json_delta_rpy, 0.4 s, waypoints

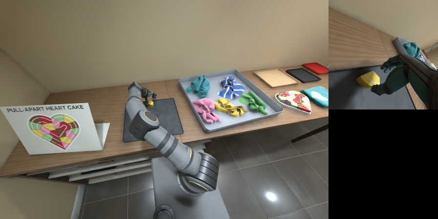R 594 150 67, 0 0 -100, 59 -81 0, 46, tips 12 10 105, 18 69 105, 3 69 106. Base. Head -10 52. Camera 14 147 679, 61 -11 -79, -17 -98 0

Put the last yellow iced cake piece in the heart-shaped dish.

{"arm": {"position": {"x": -0.3, "y": 2.0, "z": -30.7}, "rotation": {"roll": 0.0, "pitch": 0.0, "yaw": 1.0}, "thumb": {"thumb_x": 0.1, "thumb_y": -0.2, "thumb_z": 0.0}, "index": {"index_x": 0.0, "index_y": 0.2, "index_z": 0.0}, "middle": {"middle_x": 0.0, "middle_y": -0.2, "middle_z": 0.0}}, "base": {"forward": 0.0, "left": 0.2, "turn_left": 0.0}}
